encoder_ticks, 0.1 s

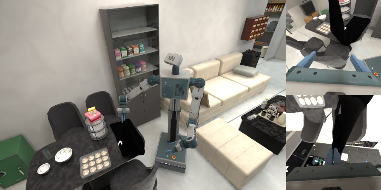R joints 23 52 119 57 -88 163, 583 -406 1244, 63 16 -76, -57 76 -31, 3. L joints 35 -5 78 54 -102 -90, 665 27 1099, 0 -83 -56, -94 19 -29, 110. Torso joints 915. Camera 1448 114 2162, -79 -28 -55, -28 96 -8
2305,2638,3405,2699,1050,3905,3,2449,1997,2939,2658,889,1025,110,915

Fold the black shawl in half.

2242,2688,3401,2711,1072,3907,0,2449,1997,2940,2658,889,1024,110,915
